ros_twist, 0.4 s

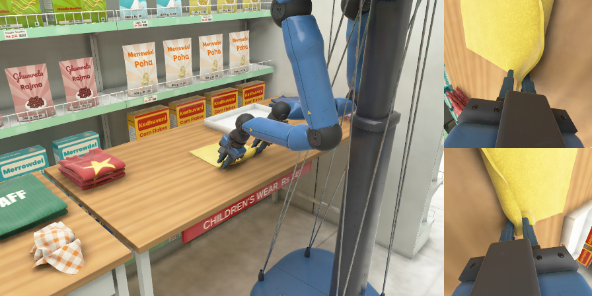R 355 -12 826, 52 -3 -86, 86 -4 52, 22. L 365 193 827, 52 -3 -85, -85 5 -52, 20. Base. Camera -518 1152 1454, 62 -67 -40, -74 -68 -1

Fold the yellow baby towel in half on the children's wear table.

right_twist: {linear: {x: -0.021, y: -0.009, z: 0.016}, angular: {x: 0.00, y: 0.05, z: 0.00}}
right_gripper: {position: 0.026}
left_twist: {linear: {x: -0.017, y: 0.002, z: 0.015}, angular: {x: -0.01, y: 0.08, z: 0.00}}
left_gripper: {position: 0.028}
cmd_vel: {linear: {x: 0.000, y: 0.000}, angular: {z: 0.000}}
